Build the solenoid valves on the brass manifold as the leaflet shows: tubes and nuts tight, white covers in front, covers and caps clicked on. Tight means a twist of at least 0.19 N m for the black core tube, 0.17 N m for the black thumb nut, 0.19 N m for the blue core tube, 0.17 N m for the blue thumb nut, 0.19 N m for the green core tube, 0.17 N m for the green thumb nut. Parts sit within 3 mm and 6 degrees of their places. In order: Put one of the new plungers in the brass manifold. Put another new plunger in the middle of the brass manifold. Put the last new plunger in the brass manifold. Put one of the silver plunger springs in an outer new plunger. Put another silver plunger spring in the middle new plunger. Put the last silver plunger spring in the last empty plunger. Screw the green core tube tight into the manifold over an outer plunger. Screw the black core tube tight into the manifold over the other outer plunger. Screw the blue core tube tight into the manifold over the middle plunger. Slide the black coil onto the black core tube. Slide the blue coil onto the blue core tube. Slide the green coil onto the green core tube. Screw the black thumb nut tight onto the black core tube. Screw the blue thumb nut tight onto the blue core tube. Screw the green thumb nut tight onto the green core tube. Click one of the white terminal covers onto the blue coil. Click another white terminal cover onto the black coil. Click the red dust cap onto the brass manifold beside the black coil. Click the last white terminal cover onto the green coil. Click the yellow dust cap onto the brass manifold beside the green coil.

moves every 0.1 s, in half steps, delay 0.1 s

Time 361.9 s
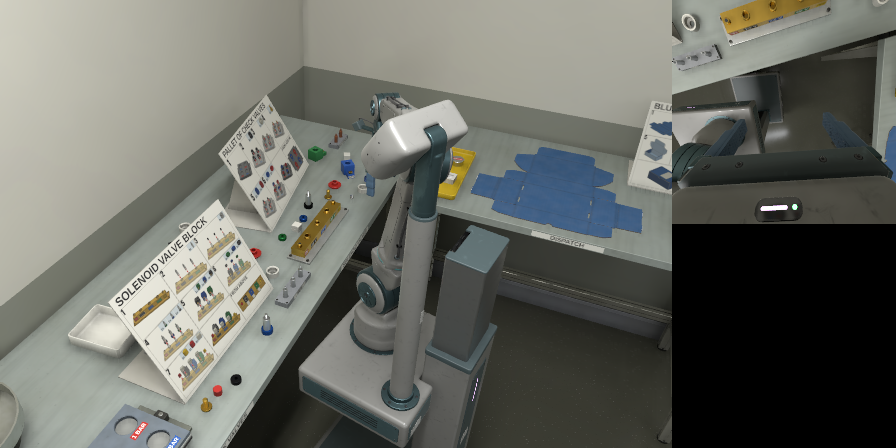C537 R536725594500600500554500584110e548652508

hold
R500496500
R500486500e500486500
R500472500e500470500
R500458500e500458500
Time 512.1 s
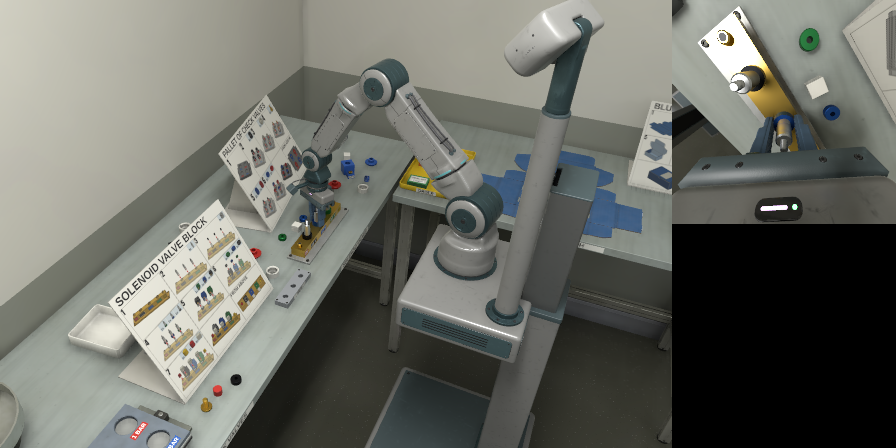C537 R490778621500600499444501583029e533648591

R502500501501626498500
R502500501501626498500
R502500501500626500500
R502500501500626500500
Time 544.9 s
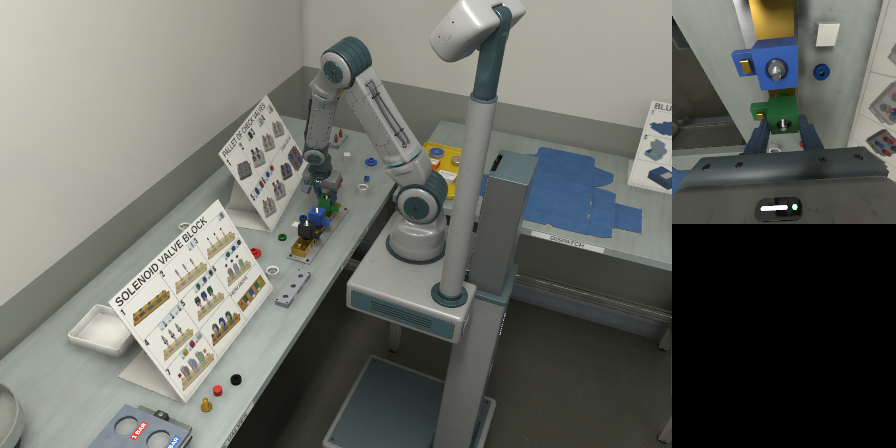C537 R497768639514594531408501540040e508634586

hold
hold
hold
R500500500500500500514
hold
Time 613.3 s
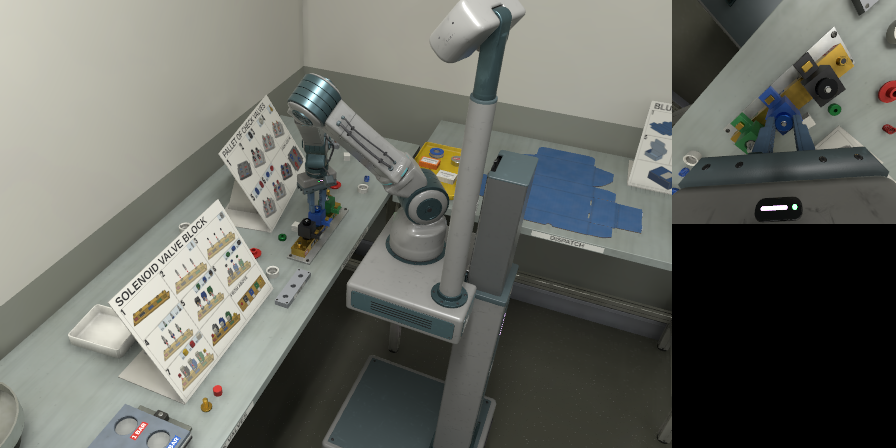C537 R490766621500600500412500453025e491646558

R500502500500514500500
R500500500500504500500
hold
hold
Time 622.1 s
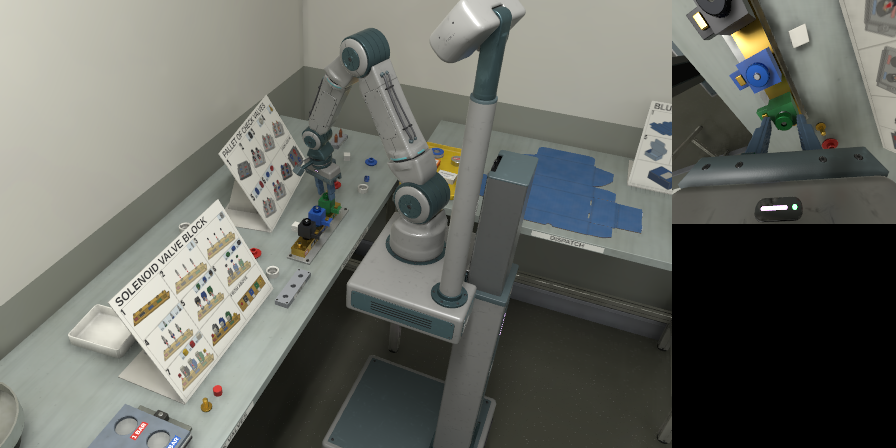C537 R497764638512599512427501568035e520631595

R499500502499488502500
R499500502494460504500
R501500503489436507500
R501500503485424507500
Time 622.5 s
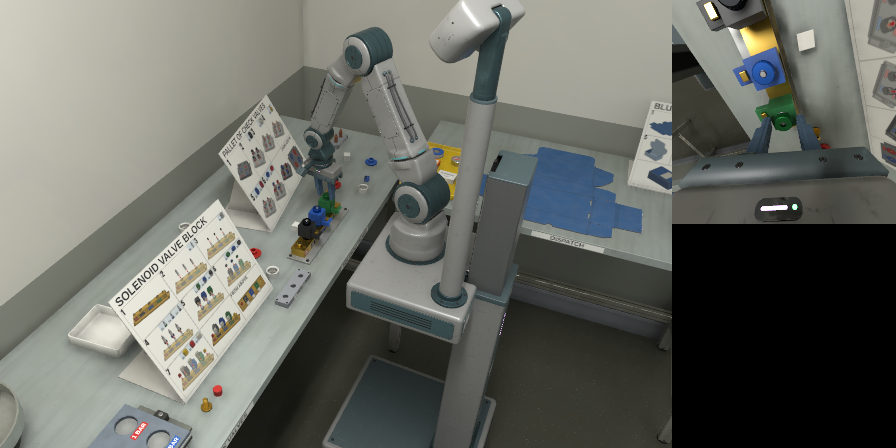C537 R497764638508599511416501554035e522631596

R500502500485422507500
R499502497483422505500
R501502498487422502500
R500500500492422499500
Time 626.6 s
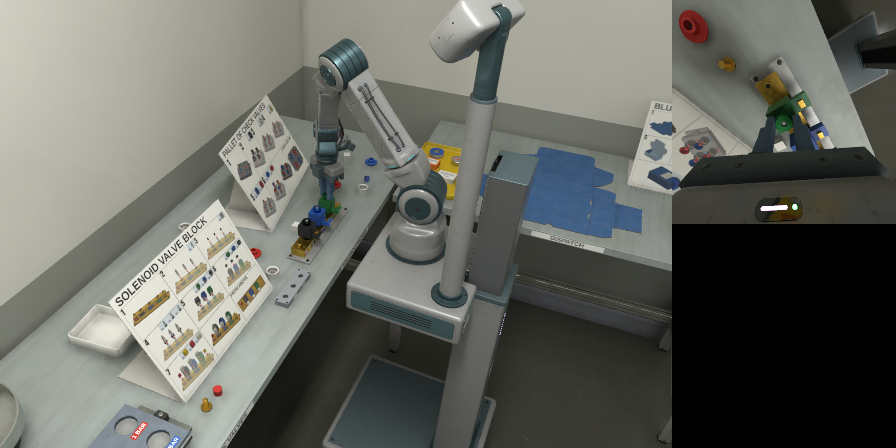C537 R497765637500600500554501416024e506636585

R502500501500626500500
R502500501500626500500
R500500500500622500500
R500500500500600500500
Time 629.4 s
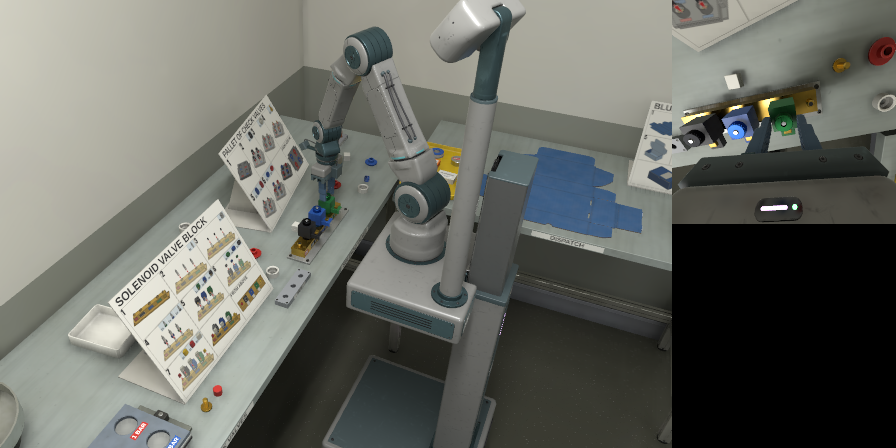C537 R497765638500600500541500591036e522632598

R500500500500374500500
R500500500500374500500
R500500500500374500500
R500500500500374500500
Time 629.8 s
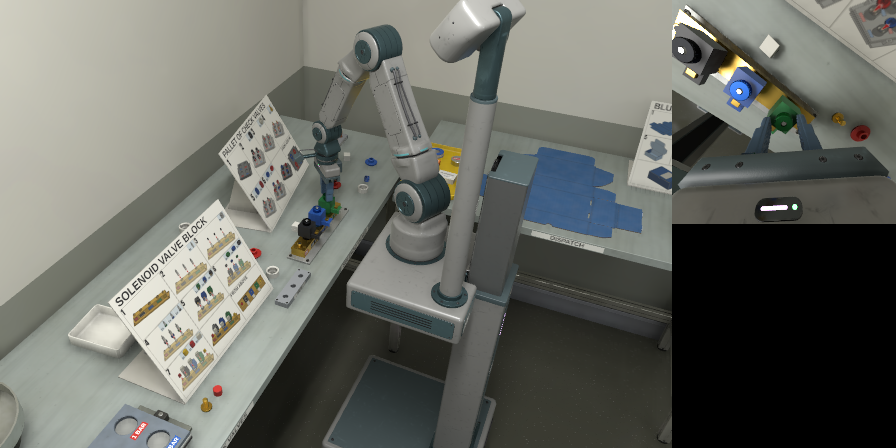C537 R497765638500600500454500589036e528631603

R501500498500374500500
R498500499500374500500e526504522
R500500500500374500500e526506522
R500500500500374500500e529506525
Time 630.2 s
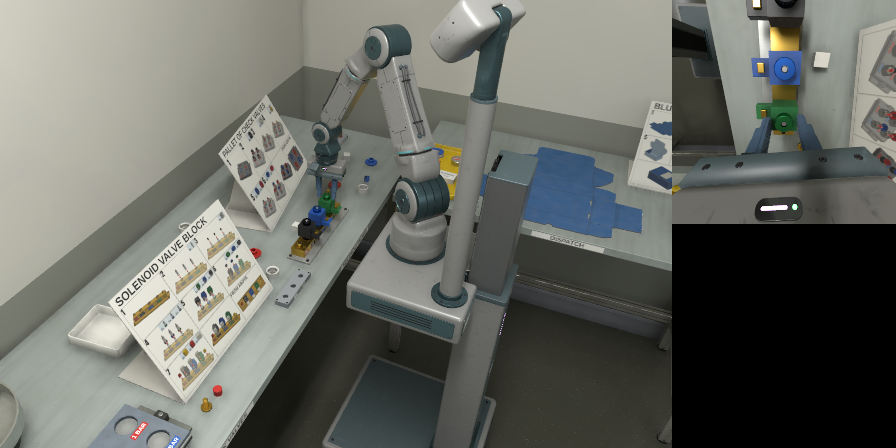C537 R497765638501600500402500519036e534632608

R503500499500374500500e532508529
R500500500500378500500e530508528
R500500500498402499500e529510525
R500500500498430499476e531512526
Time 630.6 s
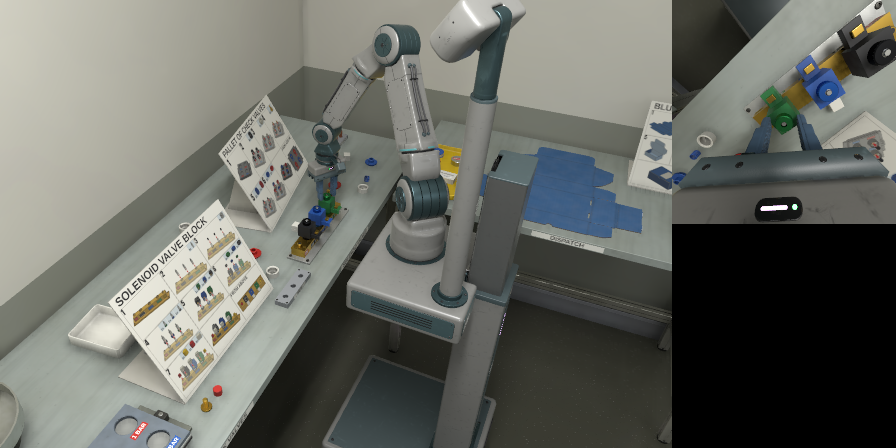C537 R497765637501600501423501437036e540633613

R500500500500464500500e523508519
Re510502508
hold
hold
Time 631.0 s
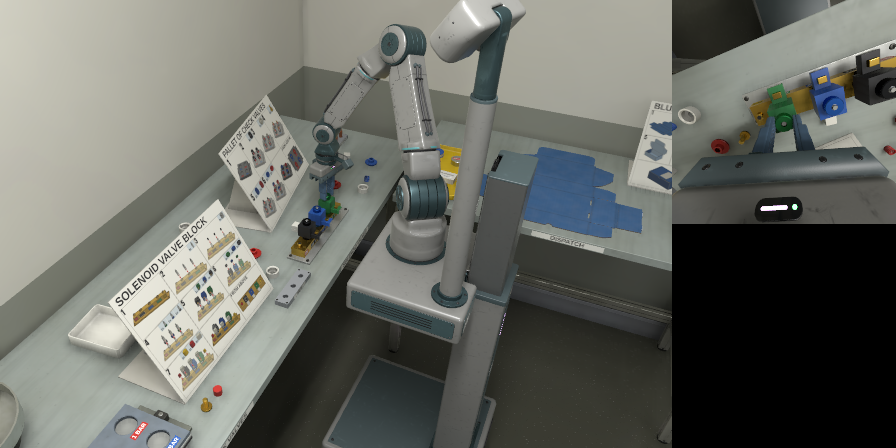C537 R497765637501600501439501421024e544635617

hold
R500500500500550500500
R500500500500600500500
R500500500500624500500
R500500500500626500500
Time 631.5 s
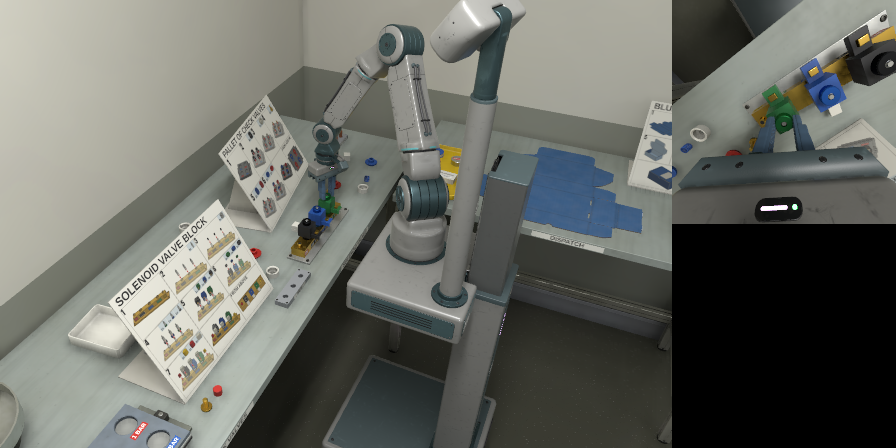C537 R497765637500600500416500445024e542634615

R500500500500626500500
R500500500500626500500
R500500500500626500500
R500500500501626498500
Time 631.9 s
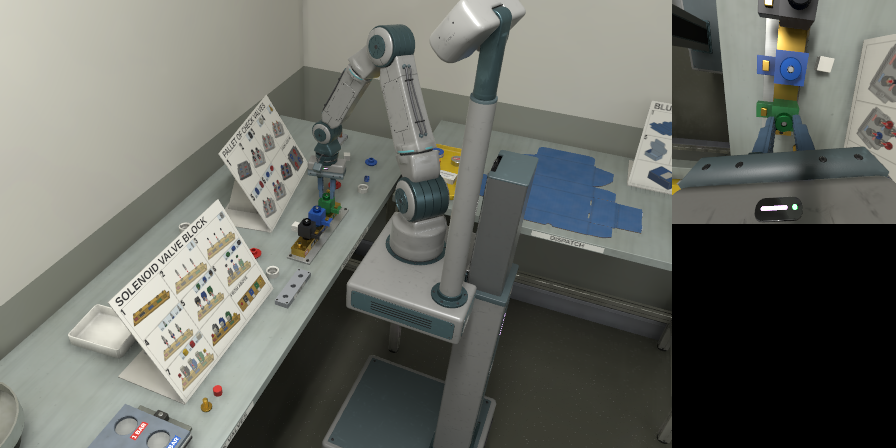C537 R497765638500600500405500531024e536632609

R500500500501626498500
R500500500500626500500
R498500499500626500500
R498500499500626500500
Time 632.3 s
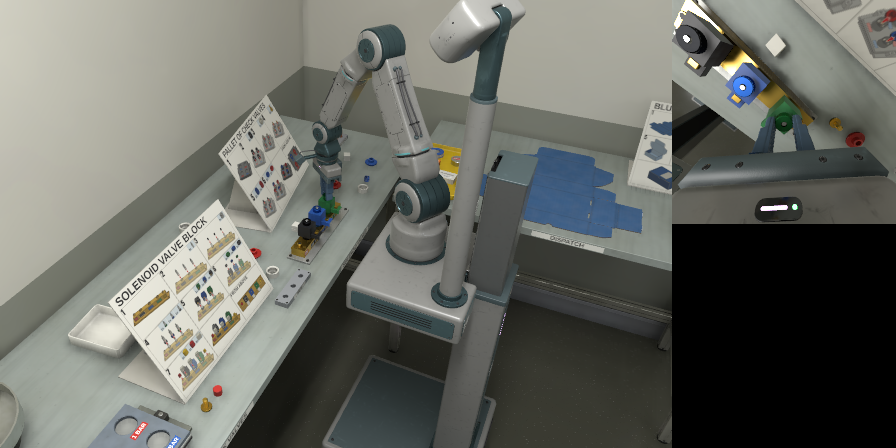C537 R497765638500600500465500594024e529631604

R498500499500626500500
R498500499500626500500
R500500500500626500500
R500500500500626500500
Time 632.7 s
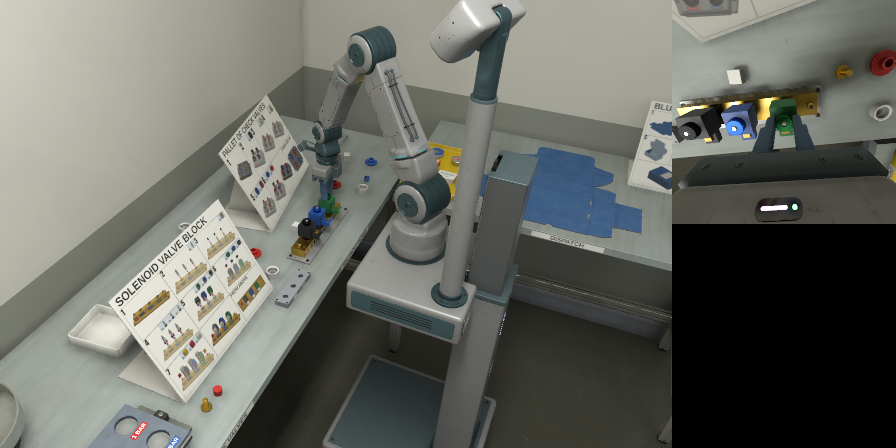C537 R497765637500600500552500586024e523631599

R500500500500626500500
R500500500500626500500e462508471
R500500500500628500500
R500502500500626500500
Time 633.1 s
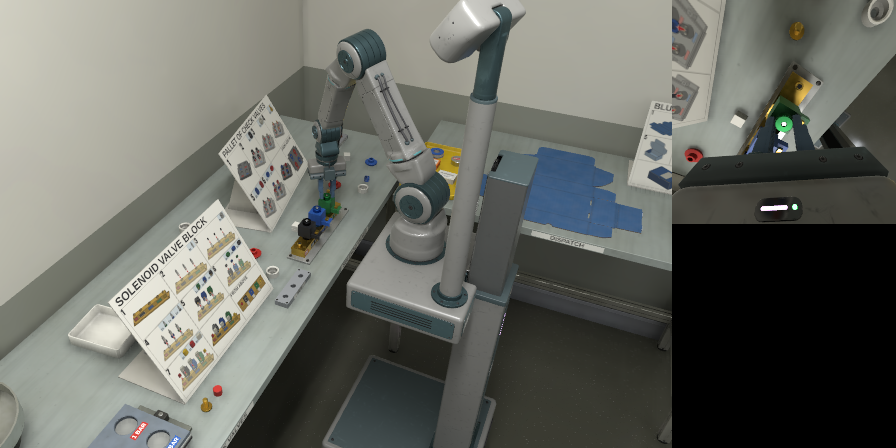C537 R497765637500600500599500513024e517632593

R500502500500626500500
R500500500500626500500
R500502500500626500500
R500502500500626500500
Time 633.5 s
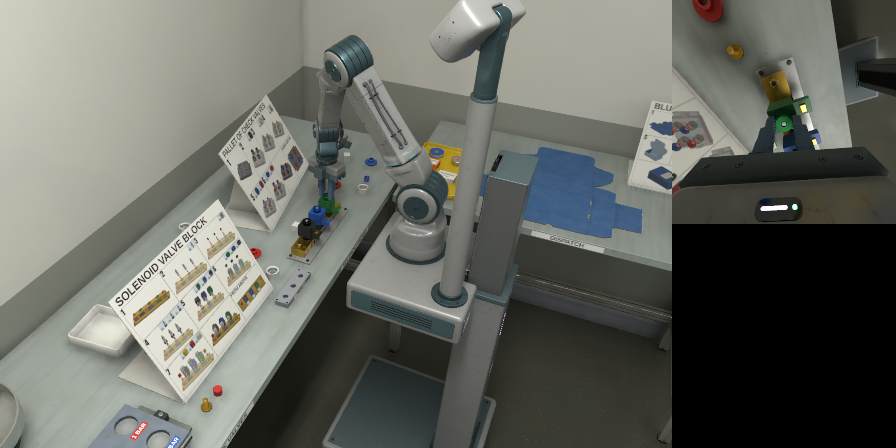C537 R497765637500600500572500430024e509635588

R500502500500626500500
R500502500501626498500
R500502500501626498500
R500502500500622500500
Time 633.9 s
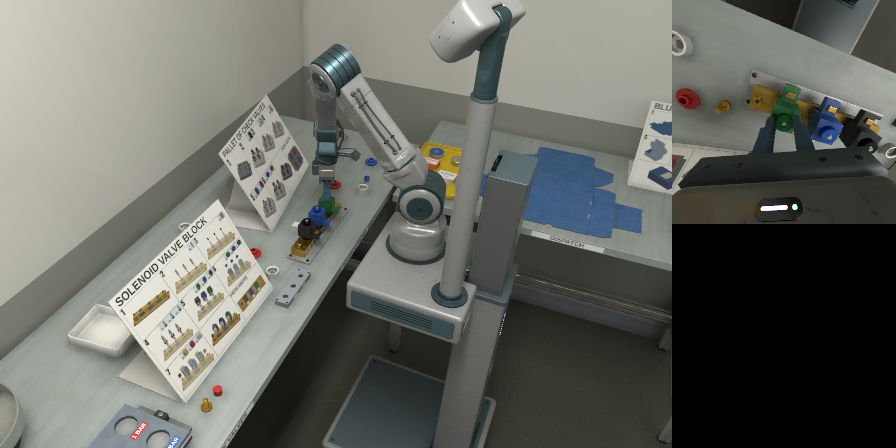C537 R497765637500600500490500400024e502638582

R500502500500600500500
R499502502500570500514
R499500502500536500511
hold
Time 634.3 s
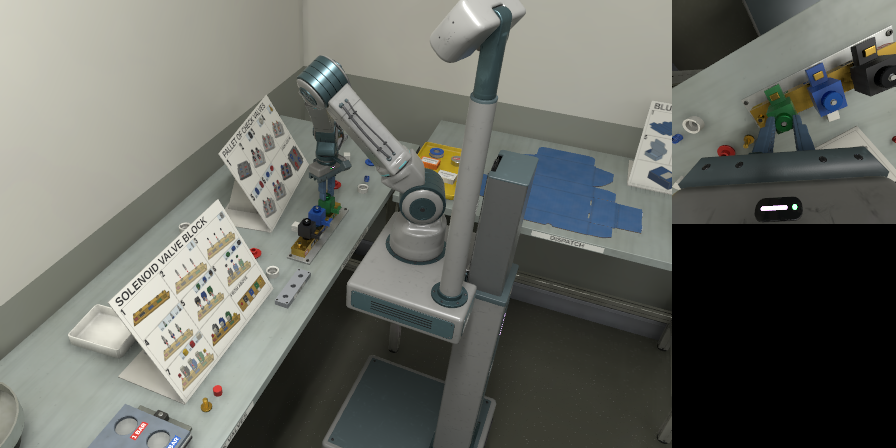C537 R497765638500600500428500431035e495643577

hold
R501502498501500498500
hold
hold
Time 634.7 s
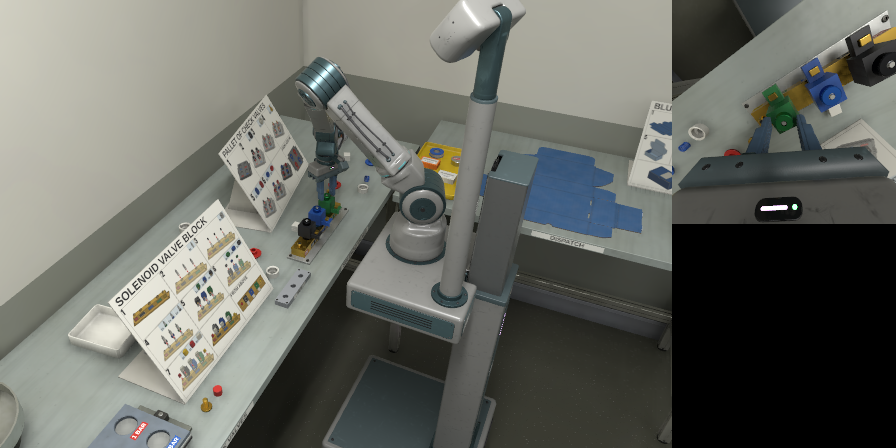C537 R497765638500600500424500435035e494643576

hold
hold
hold
R502500501500450500500
R502500501500400500500
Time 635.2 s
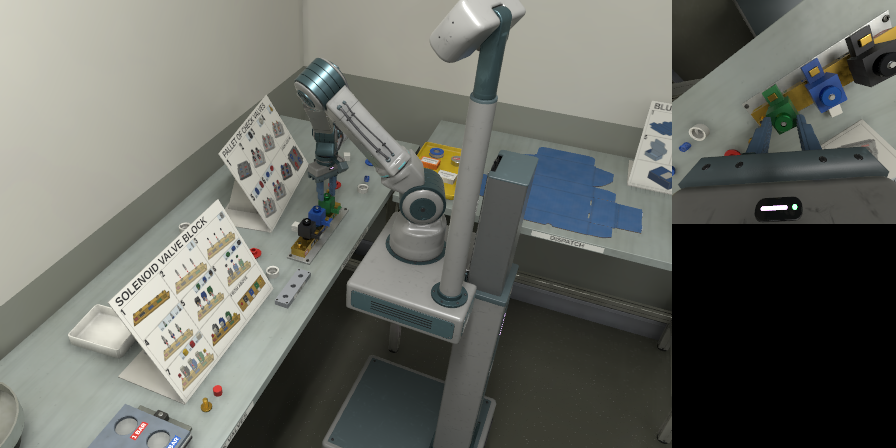C537 R497765638501600500424501435035e494644576

R502498501499374502500
R500498500500374500500
R500500500500374500500
R500500500500374500500
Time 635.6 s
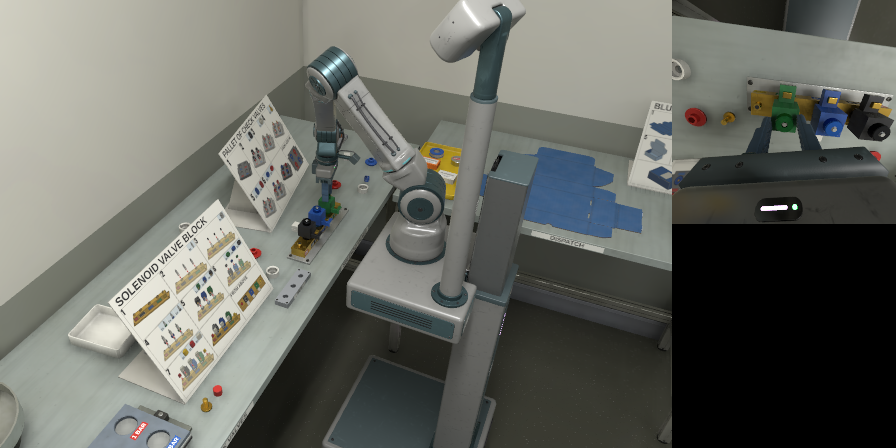C537 R497765637500600501492501400035e502638582

R500500500500374500500
R500500500500374500500
R500500500498374499500
R500498500498374499500
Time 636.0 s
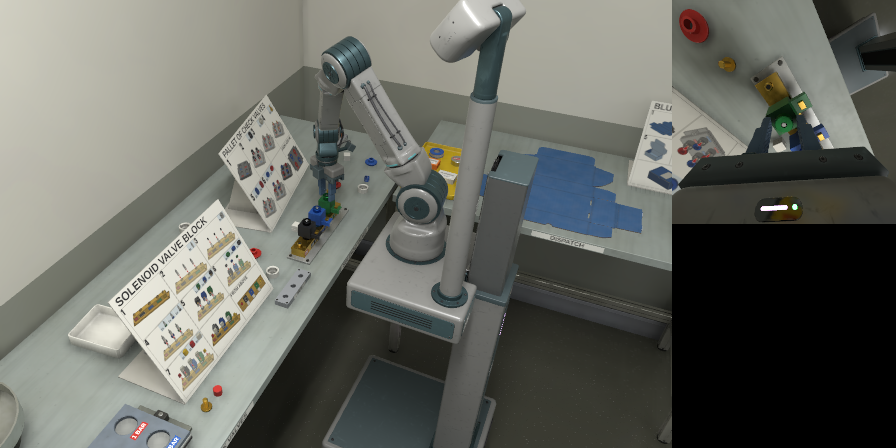C537 R497765637500600501573501431035e510635588

R500498500500374500500
R501500498500374500500
R500500500500374500500
R500500500498374499500
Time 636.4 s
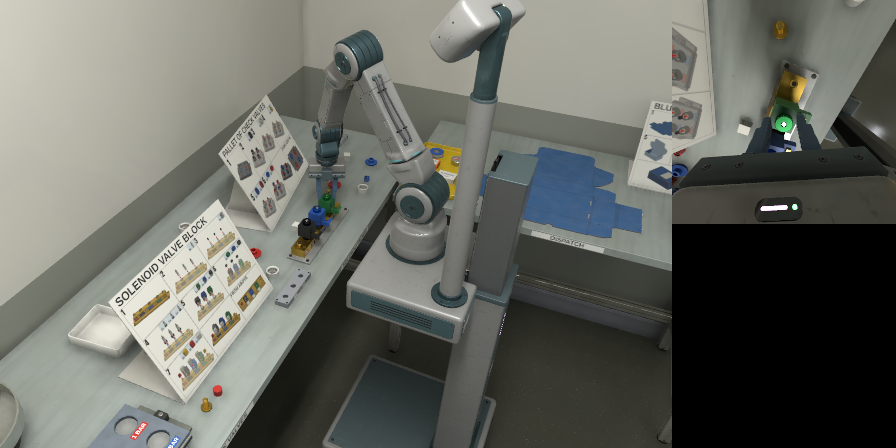C537 R497765637500600500599500514035e517632594

R500500500500374500500
R500500500500374500500
R500500500500374500500
R500500500500374500500e525500520
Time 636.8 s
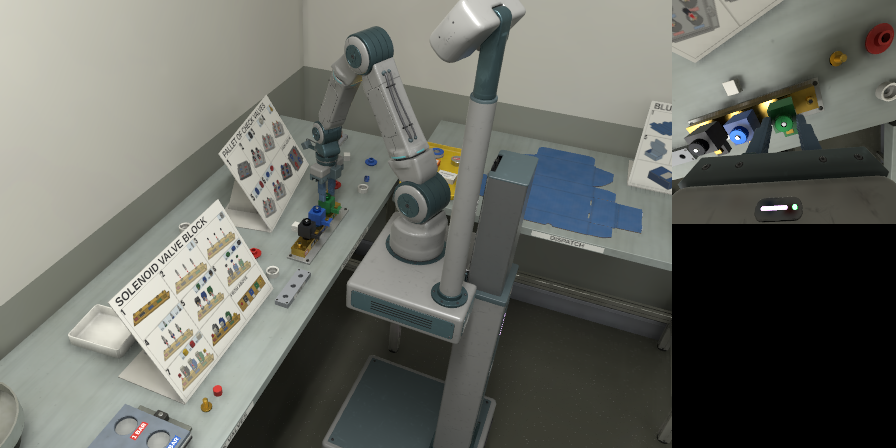C537 R497765637500600500550500586035e523632599

R500500500500374500500
R501500498500374500500
R500500500500374500500
R502500501498374499500
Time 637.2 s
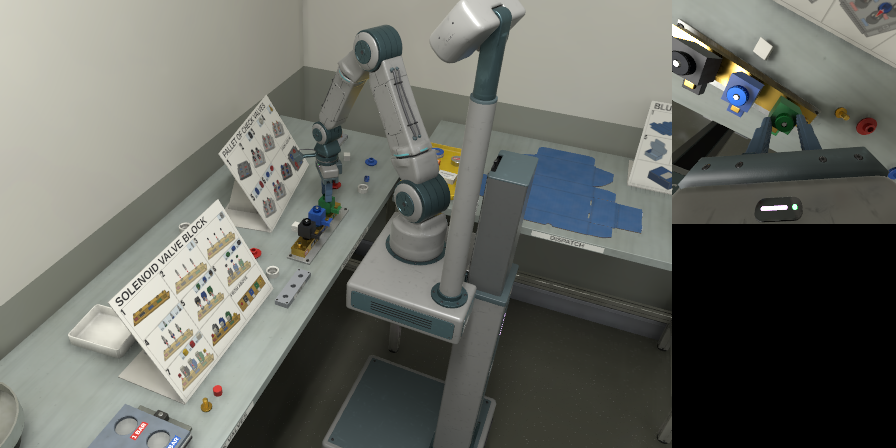C537 R497765637500600500464500593035e529631604

R500500500500374500500
R500500500500374500500
R500500500500374500500
R500498500500374500500
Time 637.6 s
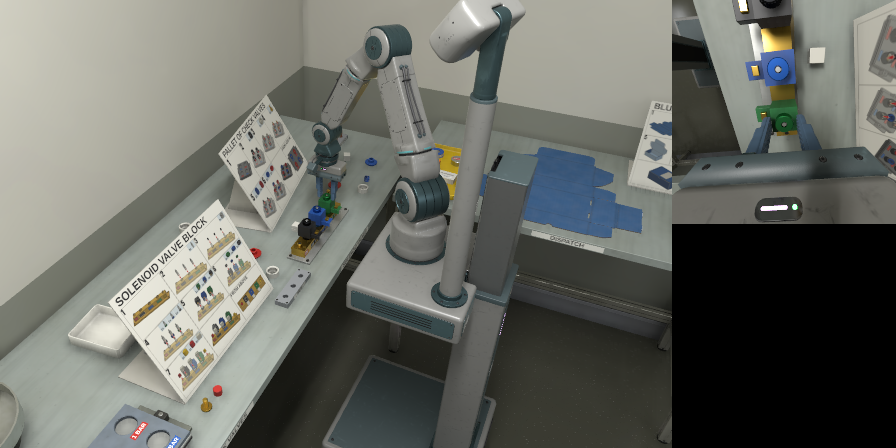C537 R497765637501600500404501530035e535632609

R500500500500374500500
R500500500500378500500
R500500500500402500500
R500500500499432502477
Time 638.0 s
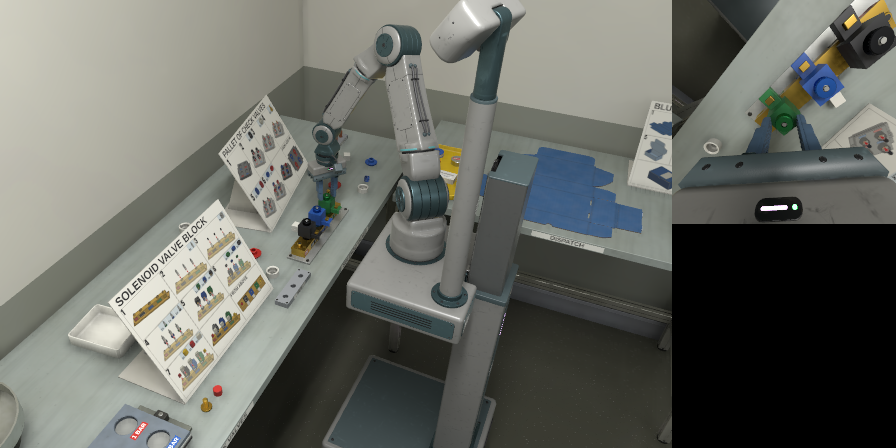C537 R497765637501600501417501444035e542634615

R500500500498464499500
hold
R500500500500498500500
hold
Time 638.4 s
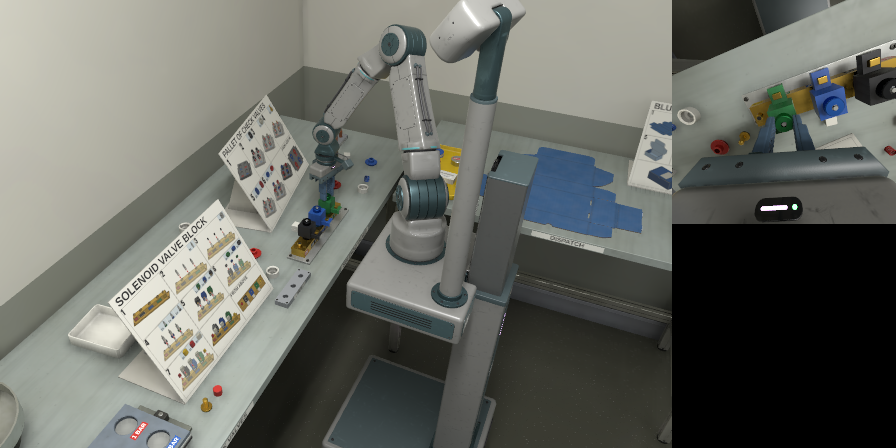C537 R497765637501600500439501421025e545635617

hold
R500500500500550500500
R500500500500600500500
R500500500500626500500
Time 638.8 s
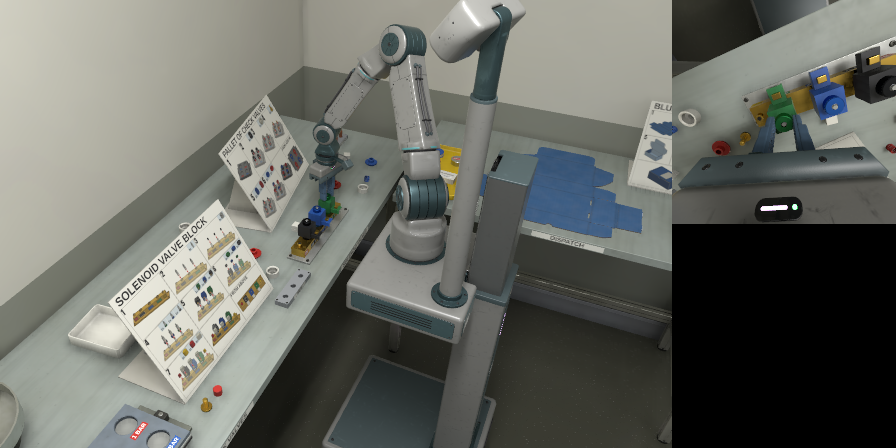C537 R497765637500600500431500428025e544635617

R500500500500626500500
R500500500500626500500
R500500500500626500500
R500500500500626500500
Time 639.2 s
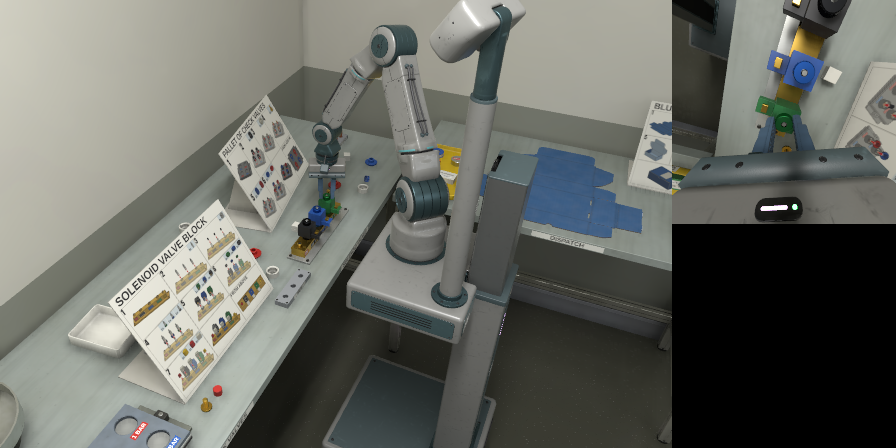C537 R497765637500600500400500509024e537633611

R500500500501626498500
R502500501501626498500
R502500501500626500500
R502500501500626500500e466498471
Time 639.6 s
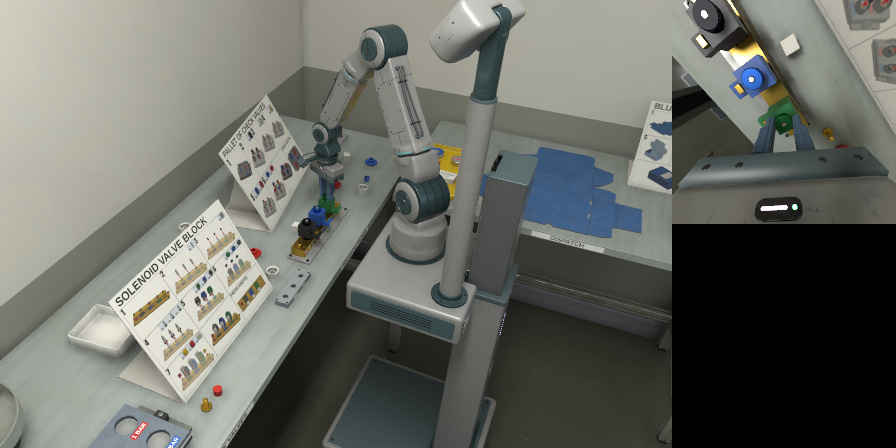C537 R497765638500600500445500584024e531632605

R502500501500626500500
R502500501500626500500
R502500501498626499500
R503500499498626499500
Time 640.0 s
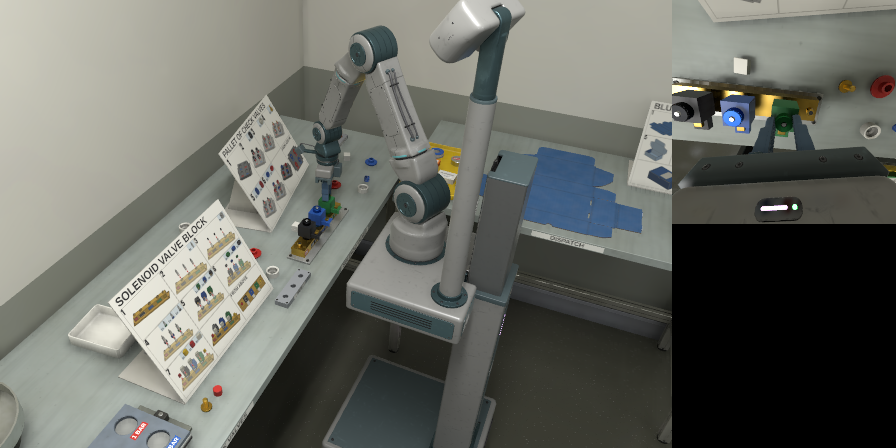C537 R497765638499600500531500595024e525632600

R501500498501626498500
R501500498501626498500
R501500498500628500500
R501500498500628500500
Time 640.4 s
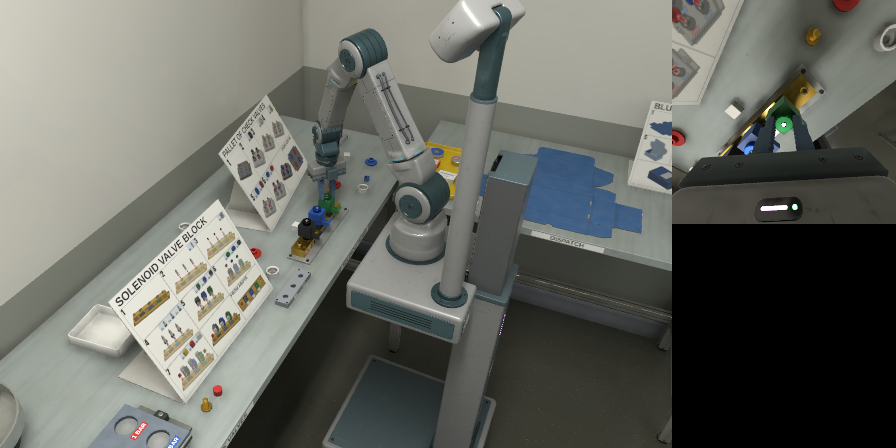C537 R497765637500600500594500535024e518632595

R501500498500626500500
R500500500500626500500
R500500500500626500500
R500500500500626500500
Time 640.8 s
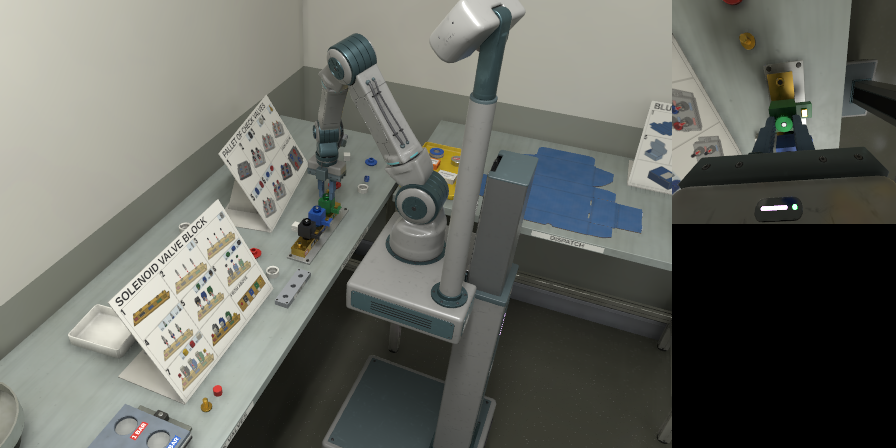C537 R497765637500600500585500448024e511634589

R500500500500626500500
R500500500500626500500
R500500500500626500500
R500500500500626500500
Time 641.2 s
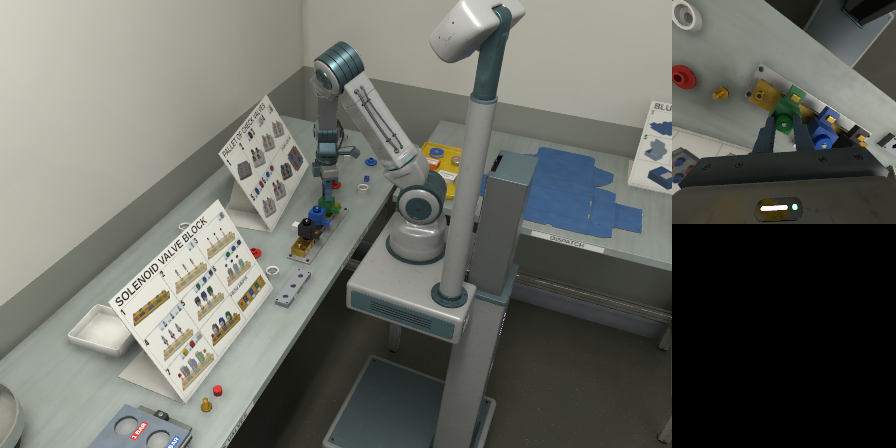C537 R497765637500600500512500401024e504637583

R500500500501622498500
R500500500501598498500e460528469
R500500500500570500514
R500500500500536500511
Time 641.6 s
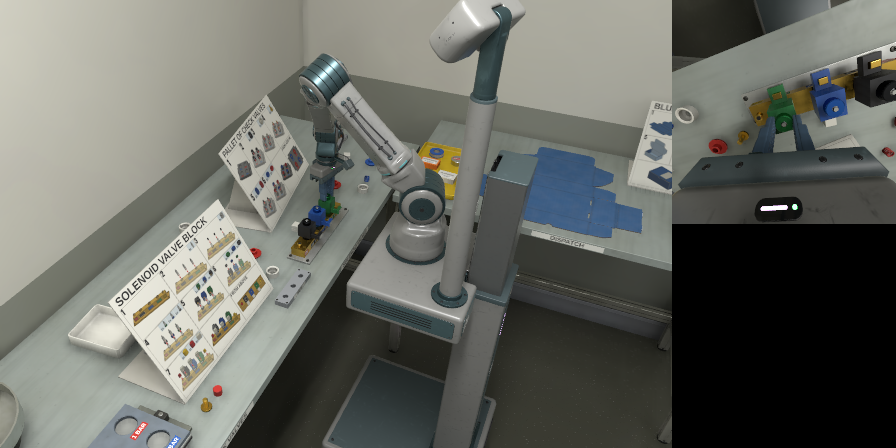C537 R497765637500600500435500424024e496643577

hold
hold
R500500500500500500500
hold
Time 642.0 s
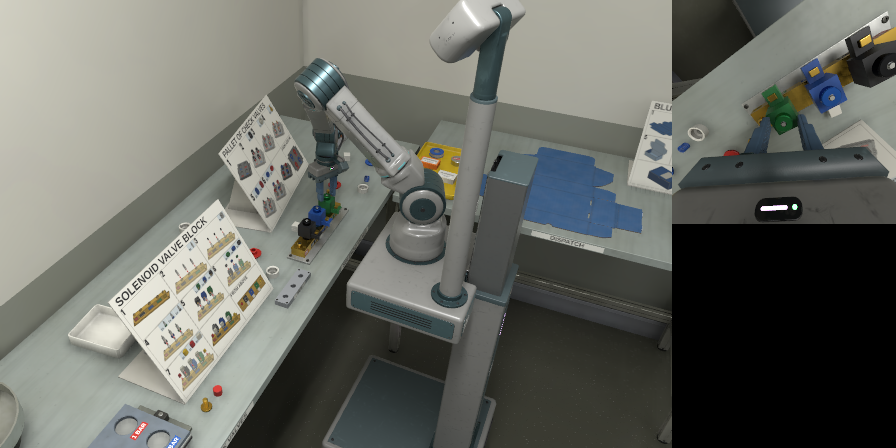C537 R497765637500600500424500435038e494644576

hold
hold
hold
R502500501500450500500
R502500501500400500500
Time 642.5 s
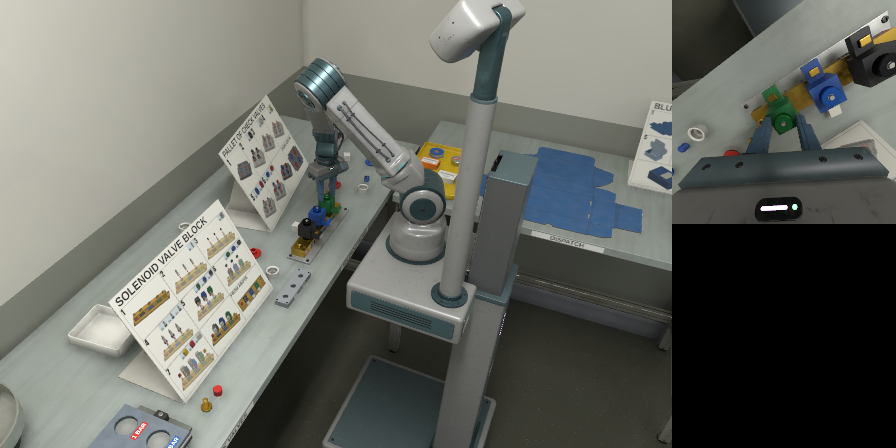C537 R497765637500600500425500433035e494644576

R502500501500376500500
R500500500500374500500
R500500500500372500500
R500498500500374500500
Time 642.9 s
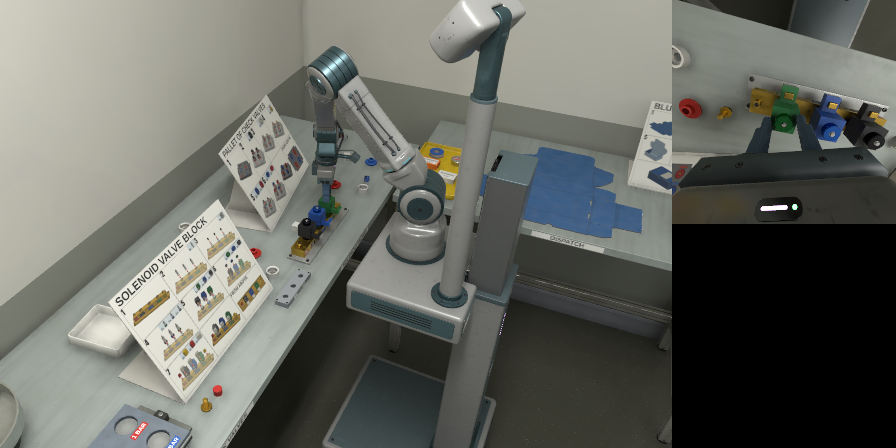C537 R497766637500600500503500400035e501639582

R500498500500374500500
R501500498500374500500
R500500500499374502500
R500500500497374501500
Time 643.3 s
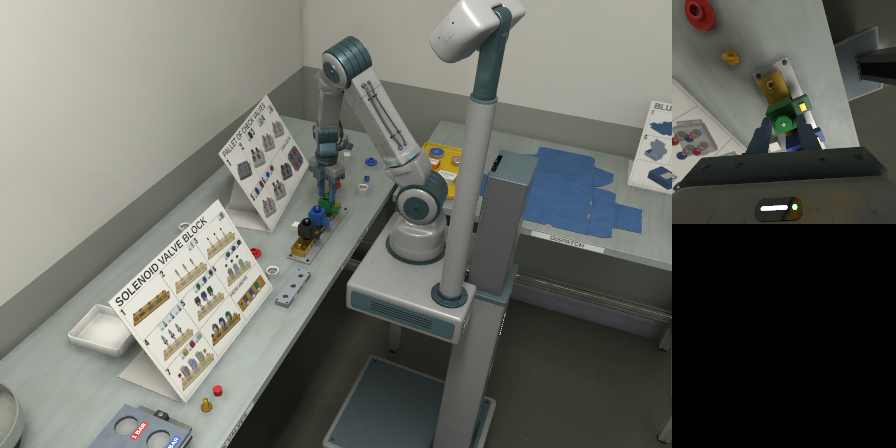C537 R497766637500600501580500440035e509635588

R500500500500374500500
R500500500500374500500
R500498500500374500500
R502500501500374500500
